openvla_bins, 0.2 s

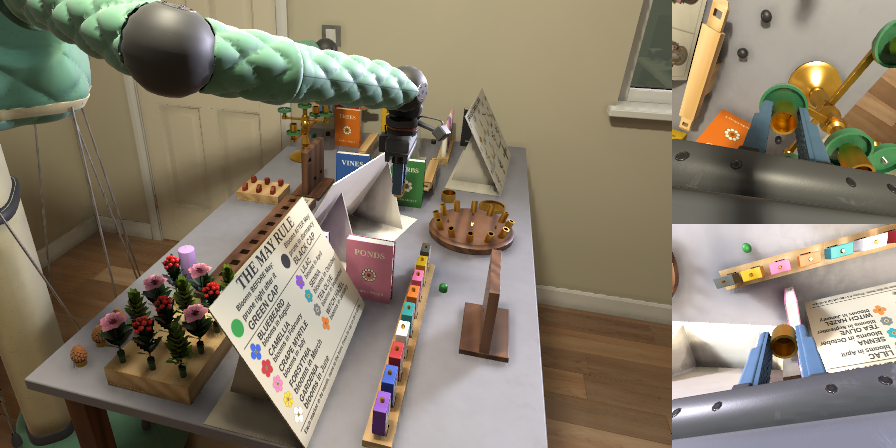R 135 -82 1121, 0 88 47, -29 45 -85, 27. L -39 -443 1982, 0 88 47, -100 0 -1, 27. Base. Camera 750, 0 -88 -47

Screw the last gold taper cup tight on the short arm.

128 128 128 128 128 128 38 128 128 128 127 204 169 39 128 128 128
